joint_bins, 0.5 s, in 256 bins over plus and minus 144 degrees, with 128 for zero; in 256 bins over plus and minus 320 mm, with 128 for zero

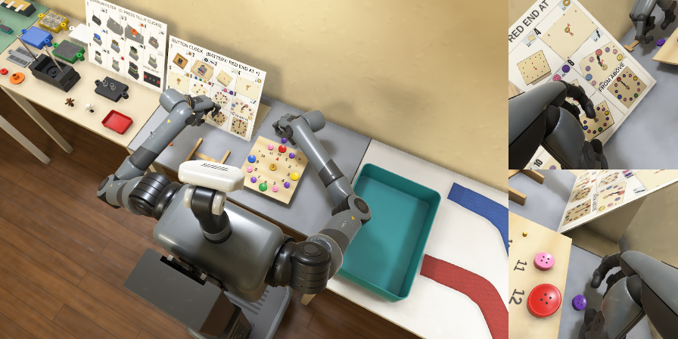R joints 52 22 -56 79 64 -57 -16, 602 76 30, -1 -1 -100, 34 94 -1, 18, tips 17 23 107, 26 70 109, 6 44 75, -13 40 67. L joints -9 47 7 126 50 -74 4, 489 362 109, 0 0 -100, -96 27 0, 18, tips 17 -23 108, 26 -70 109, 6 -44 75, -13 -40 66. Torso joints 608. Base. Camera -119 -221 1283, 38 24 -89, 48 -88 -4

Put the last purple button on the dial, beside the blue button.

128 128 128 127 128 129 128 47 128 128 128 128 128 128 128 128 128 128 128 128 128 128 128 128 128 128 128 47 128 128 128 128 128 128 128 128 128 128 128 128 128 128 128 128
